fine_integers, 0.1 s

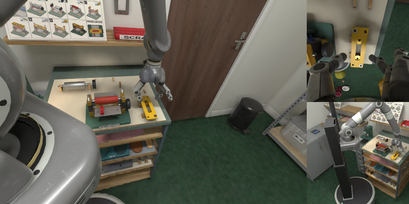R 587 27 901, 1 0 -100, 72 -69 0, 65, tips 0 -45 176, 30 109 169, 0 44 178, -30 106 171. Base. Camera 65 -191 1374, 70 26 -66, 45 -88 13
58663,2717,90104,28894,12312,116,6535,0,-4506,17570,3034,10914,16937,0,4360,17819,-3034,10615,17063,0,0,0

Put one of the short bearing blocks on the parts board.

57983,3495,95415,28108,13999,19,6824,0,-4673,17571,3034,11907,16163,0,4484,17820,-3034,12073,15978,1,2,-1
